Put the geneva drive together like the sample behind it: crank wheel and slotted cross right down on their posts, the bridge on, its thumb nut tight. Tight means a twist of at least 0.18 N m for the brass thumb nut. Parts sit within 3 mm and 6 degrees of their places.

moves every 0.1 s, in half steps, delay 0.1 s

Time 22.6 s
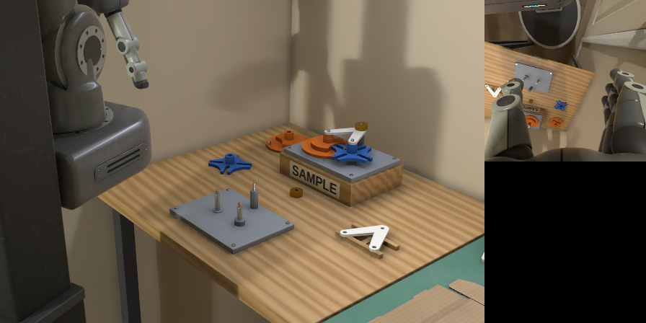C524 R437594562500600500421500562152t500408676i530590678m500590678r470590678e425471480

R474500501500490500500 B502500479
R476500499500490500500 B501500479
R476500500500492500500 B501500480
R474500499499492502500 B502500481
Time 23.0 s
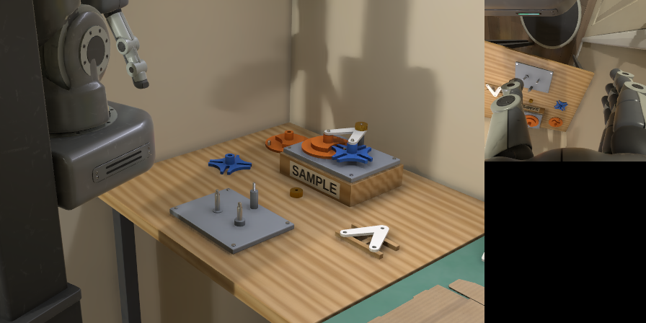C524 R437594562501600500421501561152t500408676i530590678m500590678r470590678e426471480

R476500501501492503500 B502500481
R477500502502492501500 B502500481
R478498498500492500500 B501500482
R478500498500492500500 B501500482
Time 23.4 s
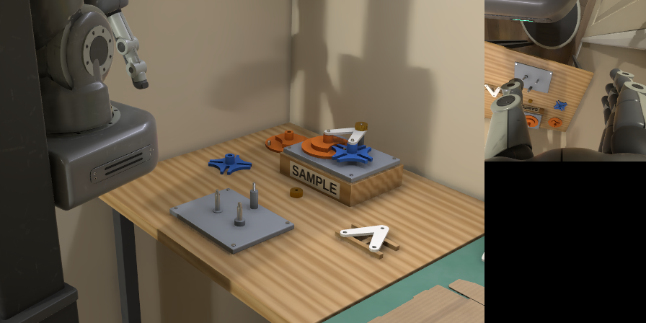C524 R437594562500600500421500561152t500408676i530590678m500590678r470590678e426471480

R478500501500494500500 B501500483
R479500500499494502500 B502500483
R479500500499492502500 B502500484
R479500500500492500500 B501500484
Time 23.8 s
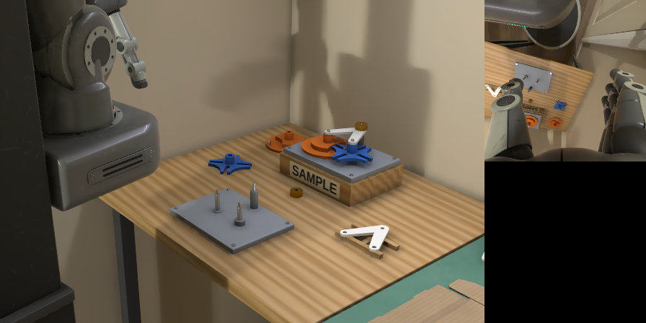C524 R436594562500600500420500561152t500408676i530590678m500590678r470590678e427471480

R480500499500494500500 B501500485
R480500499500494500500 B501500486
R482500500500494500500 B501500486
R482500500502494501500 B501500487
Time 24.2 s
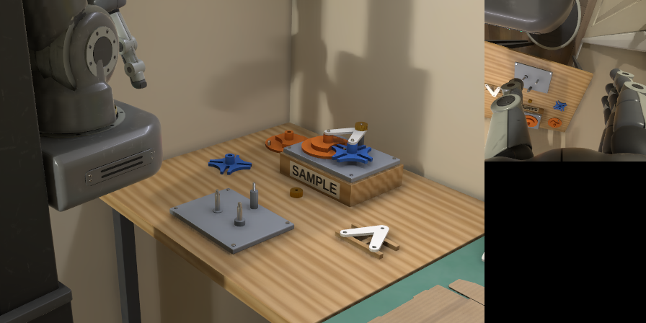C524 R436594562501600500420501560152t500408676i530590678m500590678r470590678e427471480

R485498500502496501500 B501500488
R485500500499496502500 B501500488
R485500500499494502500 B501500488
R487500501500494500500 B501500489
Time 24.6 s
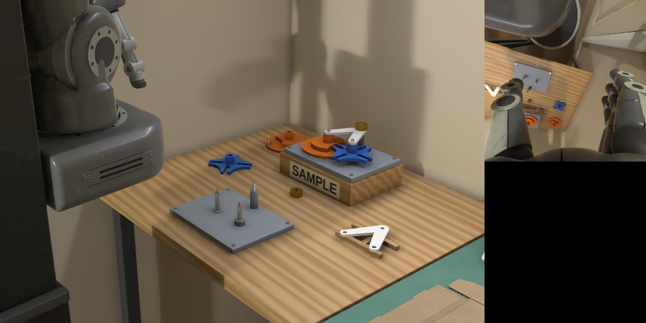C524 R436594562500600500420500560152t500408676i530590678m500590678r470590678e427471480

R487500499500496500500 B501500490
R487500499500496500500 B501500491
R487500501500496500500 B501500491
R489500500500496500500 B500500492
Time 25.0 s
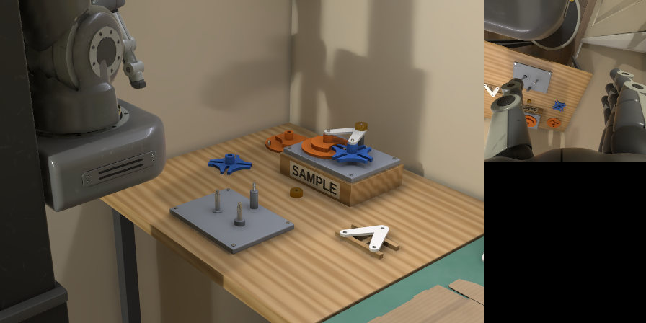C524 R435594562500600500420500560152t500408676i530590678m500590678r470590678e427471480

R492500499 B500500493
R490500498500496500500 B501500494
R491500501 B501500494
R493500502500498500500 B500500495
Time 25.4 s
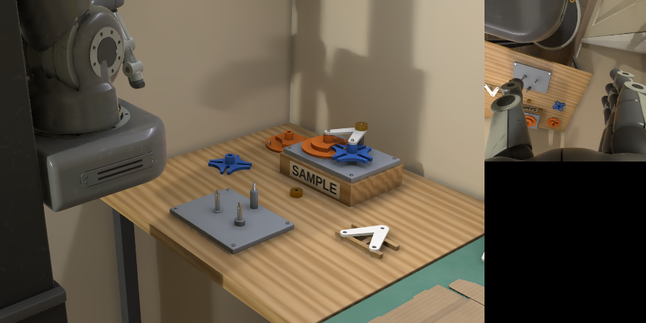C524 R435594562500600500419500559152t500408676i530590678m500590678r470590678e427471479

R494498500500498500500 B500500495
R494498498 B500500496
R496500501499498502500 B500500497
R496502501 B500500498
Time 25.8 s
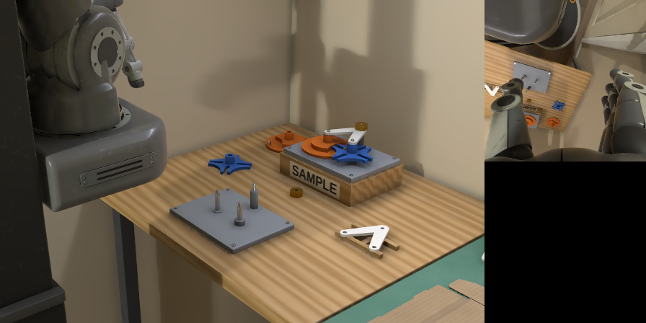C524 R435593562501600500419500559152t500408676i530590678m500590678r470590678e427471479

R496500501500498500500
R496500499 B501500499
hold
R500500500
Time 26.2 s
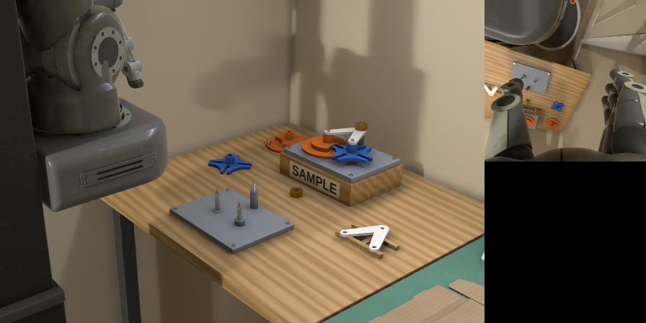C524 R434594562500600500419500558152t500408676i530590678m500590678r470590678e428471480

hold
hold
hold
R500500500
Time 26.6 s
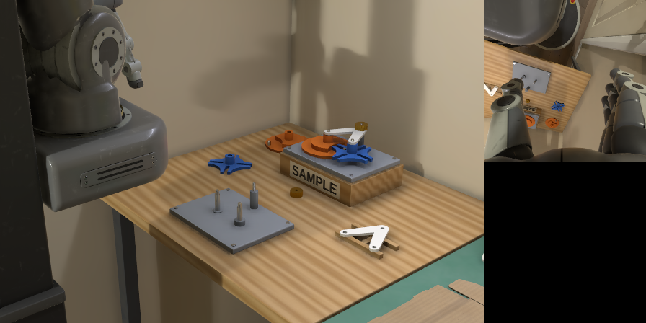C524 R434594563500600500419500558152t500408676i530590678m500590678r470590678e428471480

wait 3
E501500
E510498
E530495
E557491
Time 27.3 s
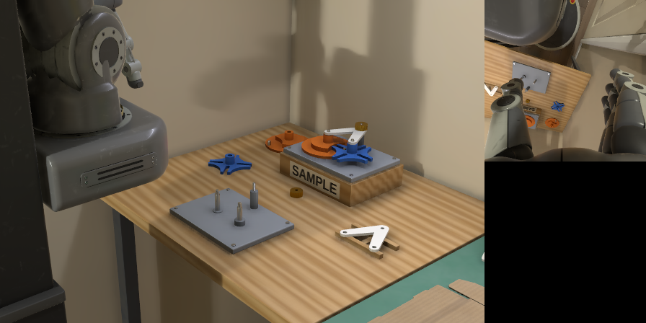C524 R434594563500600500419500558152t500408676i530590678m500590678r470590678e428471480

E586487
E612483
E634480
E651477
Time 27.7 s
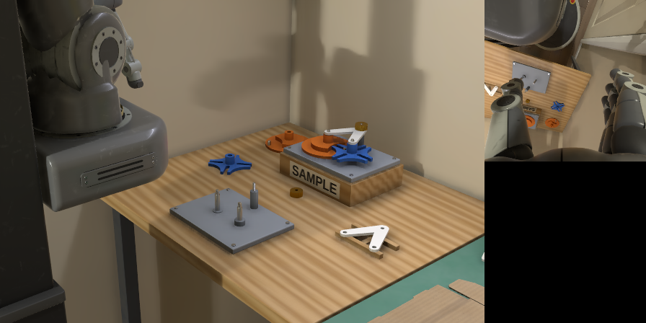C524 R434594563500600500419500558152t500408676i530590678m500590678r470590678e428471480

E662476
E666475
E664475
E656476
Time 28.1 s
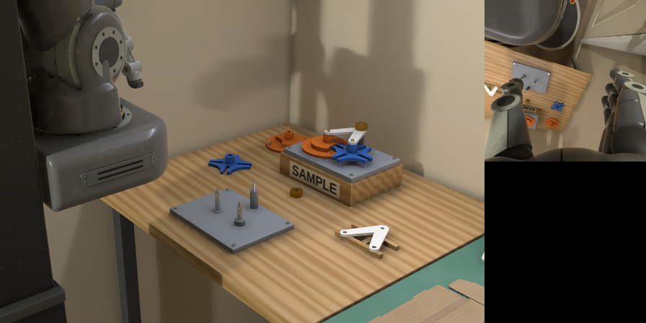C524 R434594563500600500419500558152t500408676i530590678m500590678r470590678e428471480

E641478
E621482
E596486
E568490
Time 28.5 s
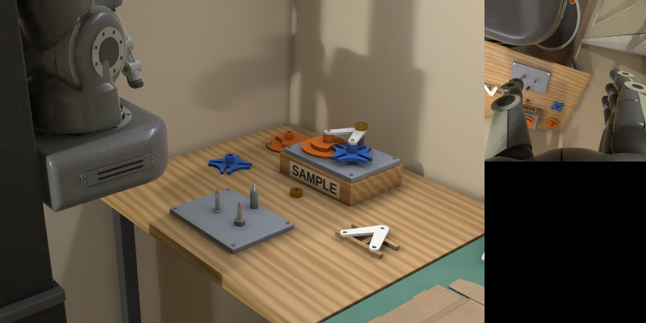C524 R434594563500600500419500558152t500408676i530590678m500590678r470590678e428471480

hold
hold
hold
hold
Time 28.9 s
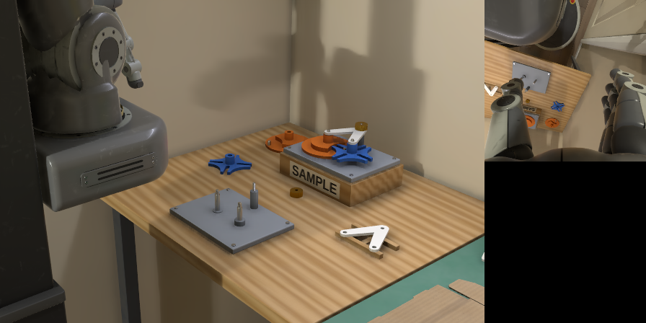C524 R434594563500600500419500558152t500408676i530590678m500590678r470590678e428471480

hold
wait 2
R514510498500502500500
R531522499500504500500
R550536501500508500500
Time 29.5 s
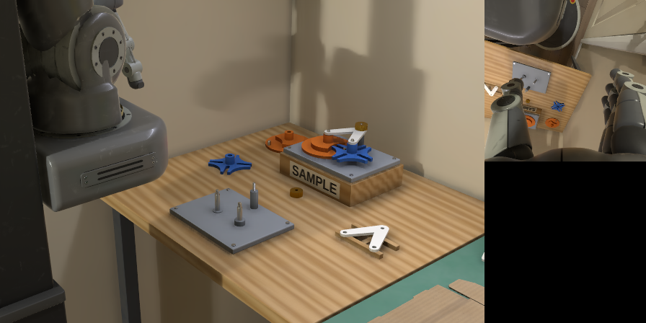C524 R436595562500600500419500559152t500408676i530590678m500590678r470590678e429471482

R563546501500510500500
R567548502500510500500
R567548502501510498500
R564548503501510498500
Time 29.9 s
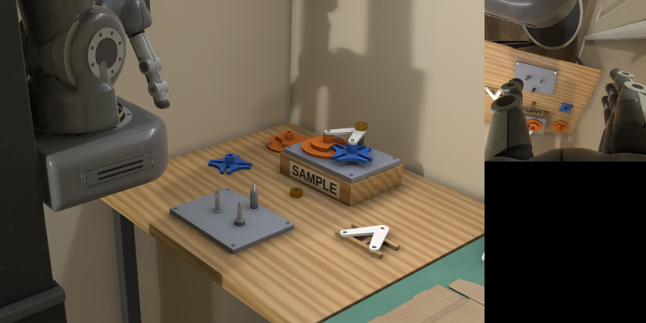C524 R450605563499600499424500565152t500408676i530590678m500590678r470590678e436469494

R564548503501510498500
R567548502501510498500
R570548499501510498500
R570548499501510498500
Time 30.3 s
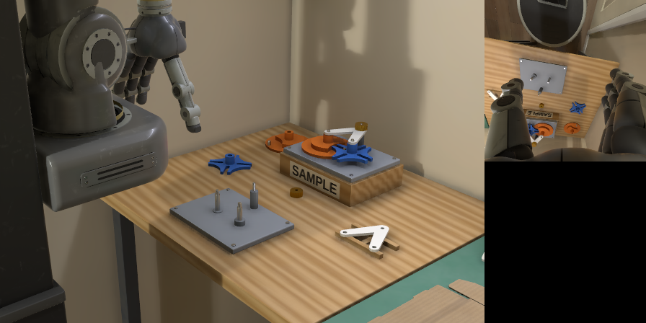C524 R465616564499600499429500571152t500408676i530590678m500590678r470590678e447470507

R567550502501510498500
R566550504501510498500
R564546503501508496500
R553536501501508496500
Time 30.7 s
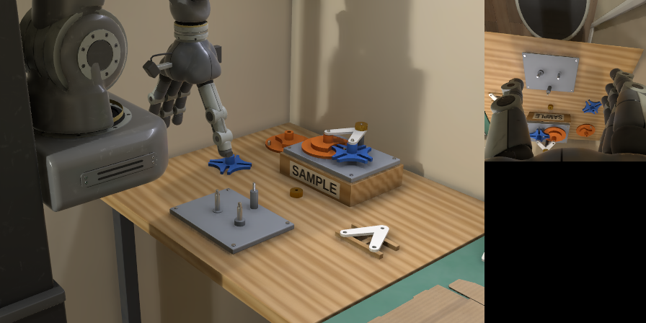C524 R479628564499600500435499576152t500408676i530590678m500590678r470590678e461474518

R536526500501506498500
R518514499
R507504501
hold
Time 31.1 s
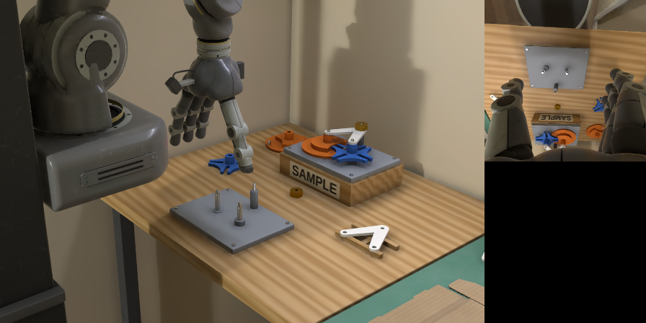C524 R486633564499600500438500578152t500408676i530590678m500590678r470590678e466477522

hold
R508492512
R520486526
R530480542
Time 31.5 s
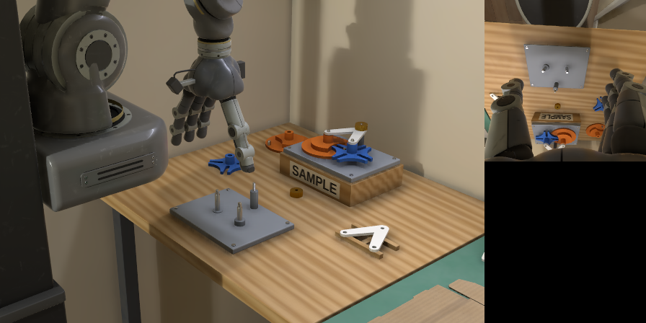C524 R487632565500600500437500578152t500408676i530590678m500590678r470590678e466476522

R539474554
R542470559
R545472559
R544478558500498500500
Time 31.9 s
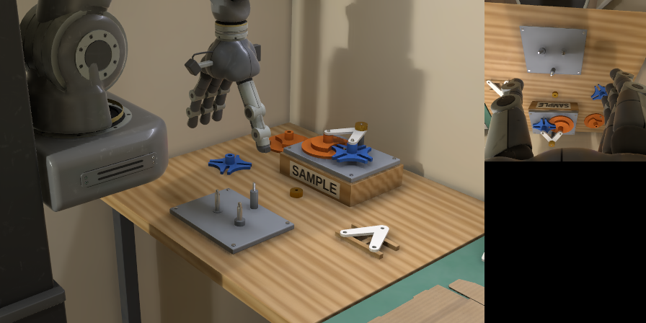C524 R496625578500600500437500578152t500408676i530590678m500590678r470590678e469478525

R544486558500496500500
R545490562501496498500
R546492565501496498500
R544492563500496500500
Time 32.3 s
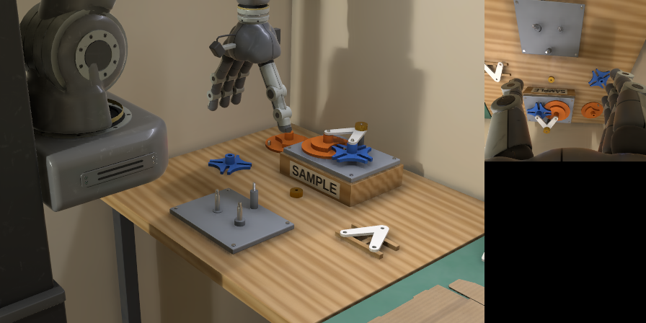C524 R506622592500600500435500576152t500408676i530590678m500590678r470590678e475483531

R545492562500494500500
R547492560501494498500
R544494558501496498500
R535496549501496498500
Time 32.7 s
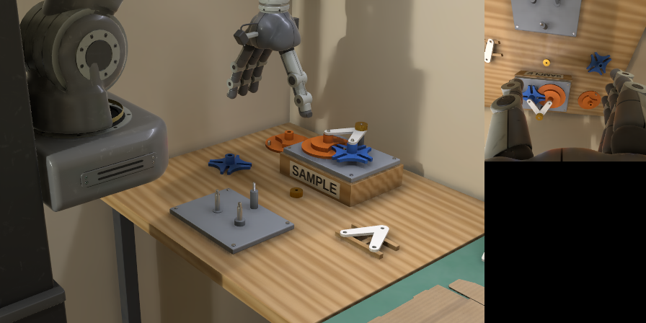C524 R516620605500600499432500574152t500408676i530590678m500590678r470590678e482490539

R525498536
R512498517
hold
hold
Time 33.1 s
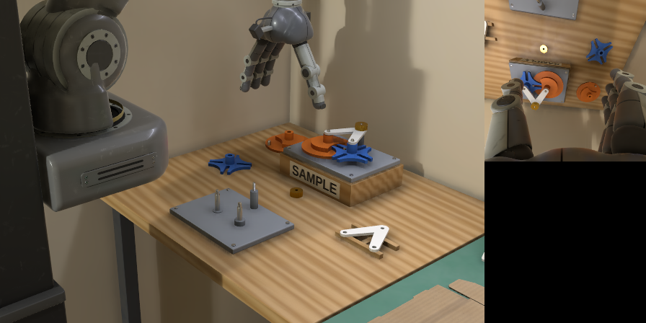C524 R521620612500600500431500573152t500408676i530590678m500590678r470590678e484493541

hold
R501502506502502501500t500504500i500496500m500496500r500496500
R500502513502504501500t500512500i500488500m500488500r500488500
R498504522500508500500
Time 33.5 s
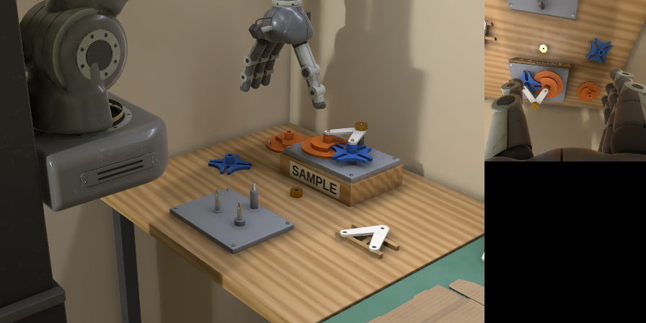C524 R521620613500600500432500573152t500410676i530587679m500587679r470587679e484493542

R499506527500510500500t500510499i500490499m500490499r500490499
R499508530500512500500t500508499i500490499m500490499r500490499
R500508528500512500500t500507500i500489500m500489500r500489500
R500506528500512500500t500506500i500488500m500488500r500488500
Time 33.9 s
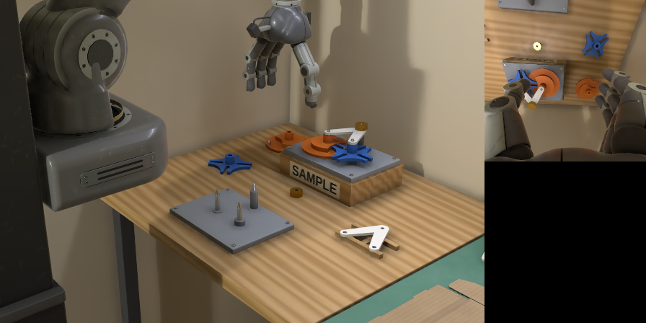C524 R521621618500600500437500578128t500422676i530574678m500574678r470574678e484496545

R500506528500512500500t500507500i500487500m500487500r500487500
R499508530500512500500t500507499i500488500m500488500r500488500
R499508530501510498500t500508499i500488500m500488500r500488500
R500508528501510498500t500509499i500488500m500488500r500488500
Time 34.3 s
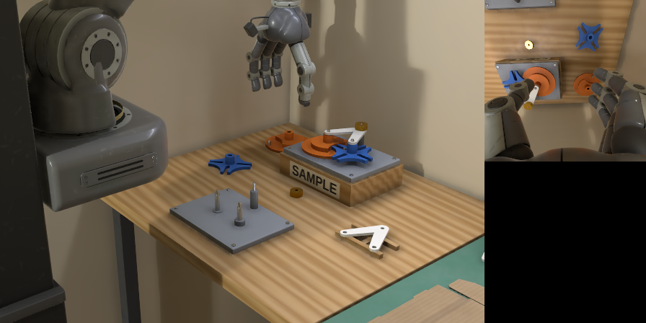C524 R521623625500600500445500584106t500430676i530559678m500559678r470559678e485500550

R502506530500512500500t500510500i500488500m500488500r500488500
R502506530500512500500t500511500i500488500m500488500r500488500
R501506531500512500500t500511500i500488500m500488500r500488500
R499508530500512500500t500511500i500495500m500495500r500495500
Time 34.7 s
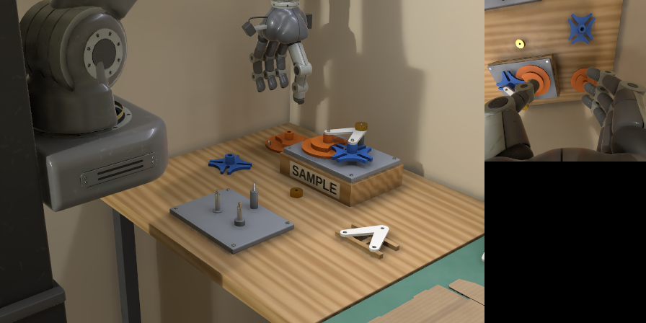C524 R521625632500600500454500589078t500442676i530543678m500543678r470543678e484506557

R502508530501510498500t500512500i500495500m500495500r500495500
R500506528503510500500t500512500i500497500m500497500r500497500
R500506528502512501500t500512500i500497500m500497500r500497500
R504512524500512500500t500502500
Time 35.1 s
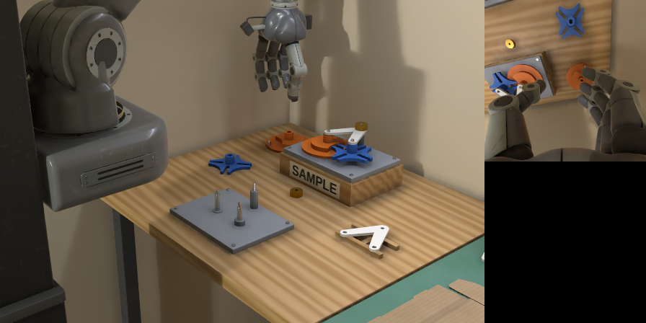C524 R521626638500600500461500592061t500453676i530537678m500537678r470537678e484509560

R505518522501510498500t500507499i500494499m500494499r500494499
R504520521500508500500t500501500i500499500m500499500r500499500
R505520519500508500500t500508499i500497500m500497500r500497500
R508524519501508498500t500502500i500502500m500502500r500502500
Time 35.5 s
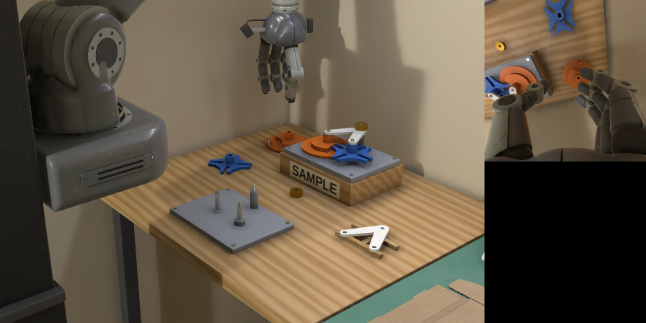C524 R522630644500600499469500595050t500460675i530534678m500534678r470534678e485516565

R508524519501508498500i500502500m500502500r500502500
R506522518500508500500
R505524519500508500500
R505524519503510500500
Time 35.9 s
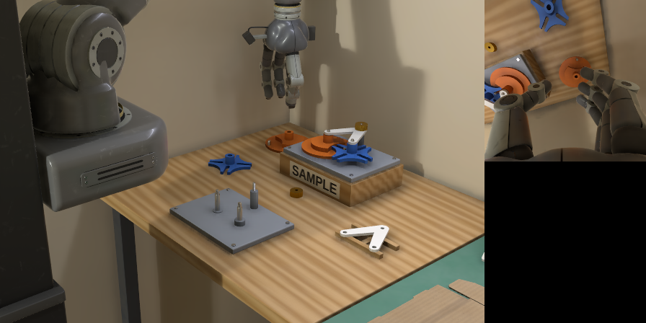C524 R524636648500600499475501597049t500462675i530535678m500535678r470535678e486523569

R505524519503508500500
R508524516500508500500
R508524516500508500500
R506524518500508500500
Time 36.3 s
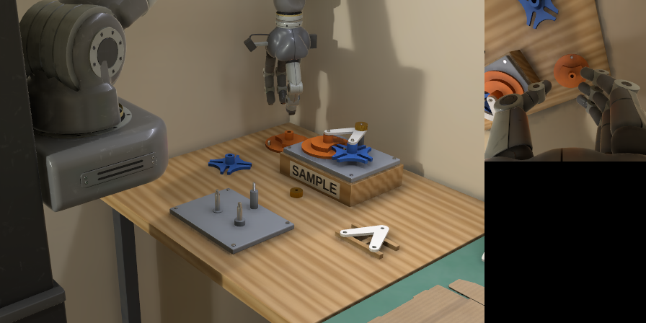C524 R525641652500600500482500598050t500462675i530535678m500535678r470535678e486530573

R506522518501508498500
R506518515501508498500
R504512511
R501506506500502500500
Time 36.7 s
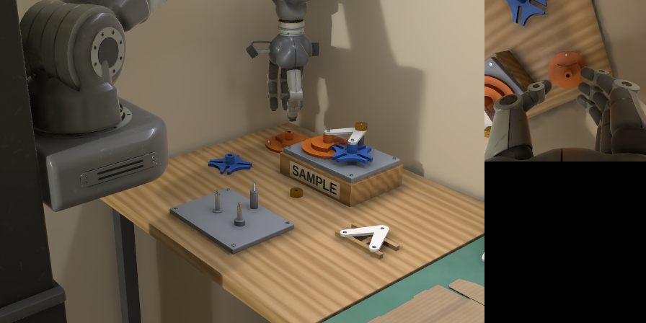C524 R526646656500600500488500599050t500462675i530535678m500535678r470535678e486537575

hold
hold
hold
hold
hold
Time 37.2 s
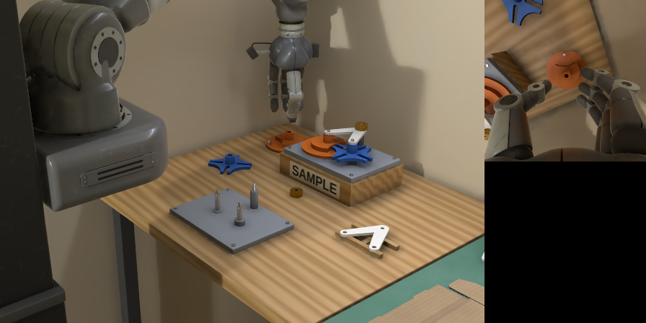C524 R526646656500600500489500599050t500462675i530535678m500535678r470535678e486537575

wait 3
R500506500t500504500i500496500m500496500r500496500
R500516500
R500524500i500496500m500496500r500496500
R499530502t500504500i500496500m500496500r500496500
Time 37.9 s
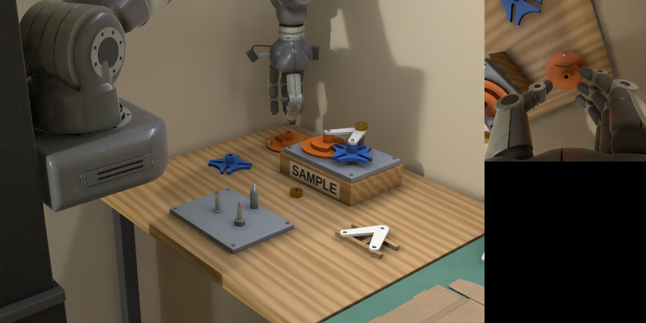C524 R526649657500600500489500599043t500465675i530532678m500532678r470532678e487539576

R499532502t500504500i500496500m500496500r500496500
R500532500
R500532500i500499500m500499500r500499500
R502530501t500508498i500496499m500496499r500496499
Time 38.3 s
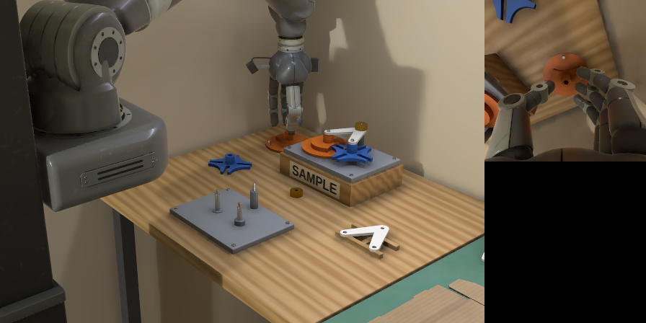C524 R526656657500600499488501599036t500469675i530528678m500528678r470528678e487543577

R502526501t500501500i500499500m500499500r500499500
R500518500t500506499i500497500m500497500r500497500
R500508500t500498502i500501501m500501501r500501501
hold
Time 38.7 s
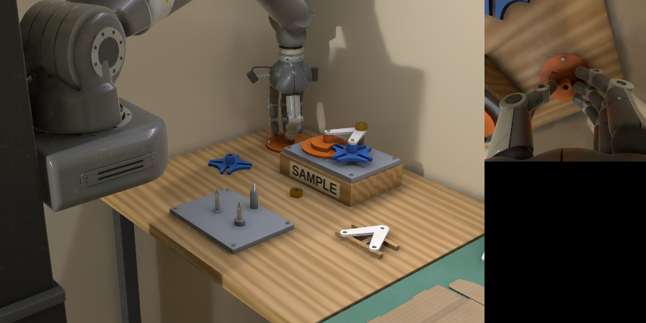C524 R526661657500600500488500599030t500473675i530526678m500526678r470526678e487547578

Rt500497501
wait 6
Rt500503500i500496500m500496500r500496500
Rt500507500i500495500m500495500r500495500
Rt500505500i500495500m500495500r500495500
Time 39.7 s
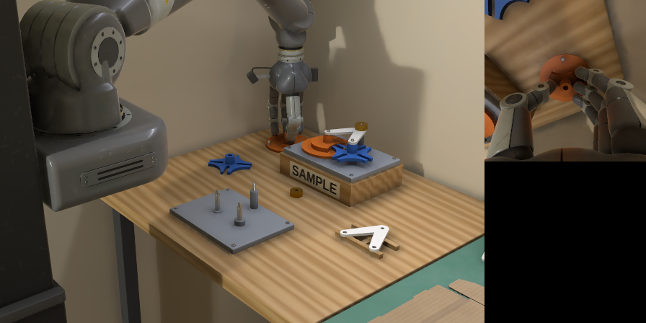C524 R526661657500600500488500599028t500473676i530525678m500525678r470525678e487547578

Rt500505500i500495500m500495500r500495500
Rt500505500i500495500m500495500r500495500
Rt500503499i500499499m500498499r500498499
Rt500509496i500496498m500496498r500496498
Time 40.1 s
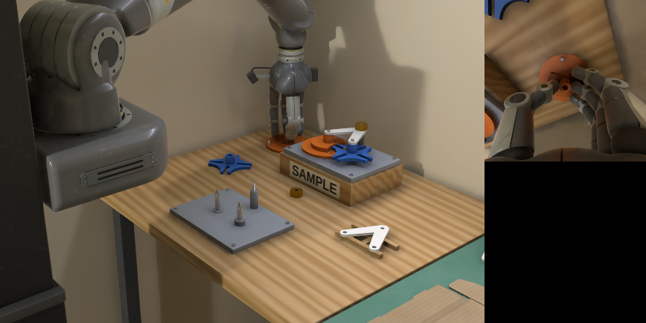C524 R526661657500600500488500599019t500478676i530519678m500520678r470519678e487547578

Rt500515494i500493497m500492497r500493497
Rt500516493i500492497m500490496r500493497
hold
Rt500513495i500496499m500486496r500496499
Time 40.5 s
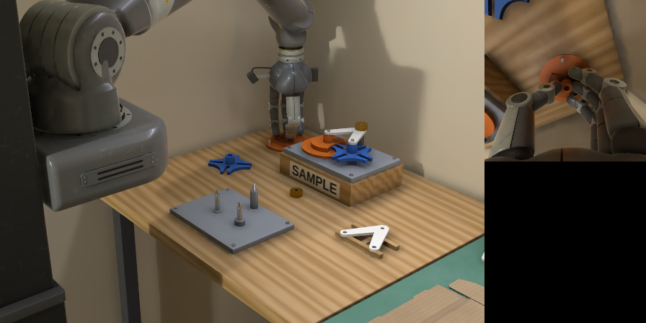C524 R526661657500600500489500599016t500483674i530513675m500522678r470513675e487547578

Rt500511496i500498500
hold
hold
Rt500509497i500500501m500488497r500500501
Rt500507497i500501501m500489497r500502501
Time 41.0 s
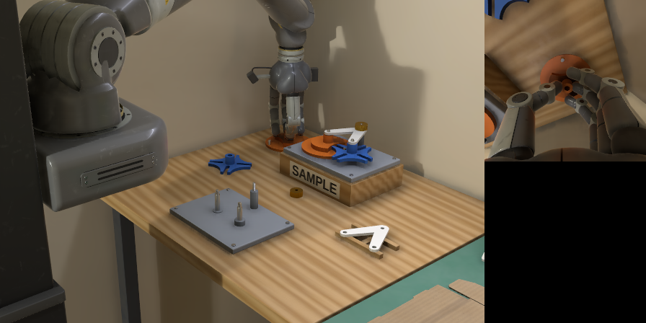C524 R526661657500600500489500599015t500483674i530510675m500522678r470510674e488547577

R500496500t500507498i500502501r500502501
R500490500t500506498m500490498r500502501
R500484500t500505499i500502501
R500478500t500504499r500502501
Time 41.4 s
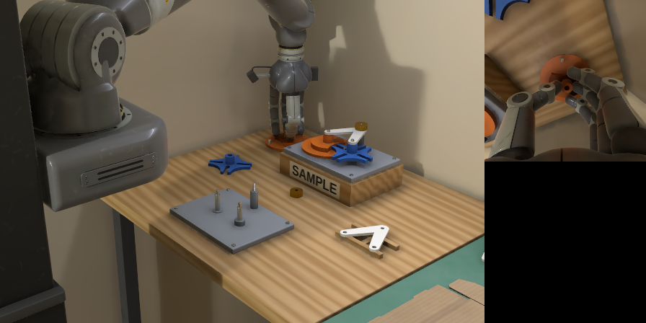C524 R526660657500600500488500599016t500483674i530512676m500522678r470512676e487547577

R500476500t500503499i500502501m500491497
R500476500t500502499m500492498r500502501
R501482498t500501500i500502501m500493498r500502501
R501486498i500502501
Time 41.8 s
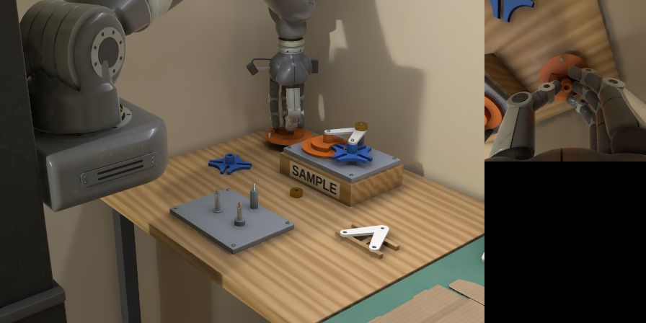C524 R526655657500600500488500599017t500481675i530514677m500521679r470514677e487543577

R500490500t500501500r500502501
Rm500494498
Ri500502500m500495498
Rt500501499r500501500
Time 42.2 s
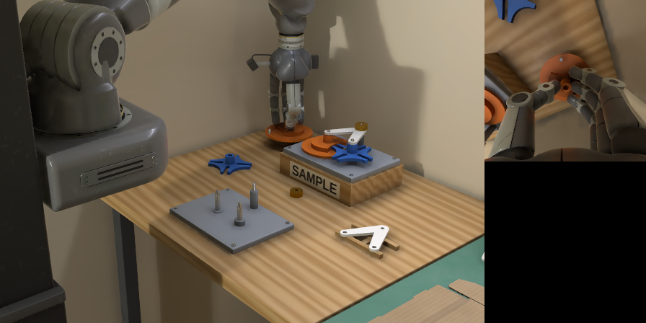C524 R526653657500600500488500599017t500480676i530515677m500521679r470515678e487542577

Rt500501500m500496499
Rm500495499
Rt500504499i500499500
Rt500505498r500499500
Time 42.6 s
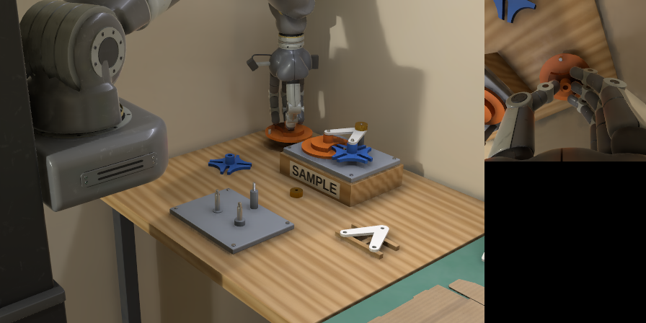C524 R526653657500600500488500599018t500479676i530517677m500520679r470516678e487542577

hold
R498498499t500503499
R493488492500494500500
R484472485500486500500r500501500
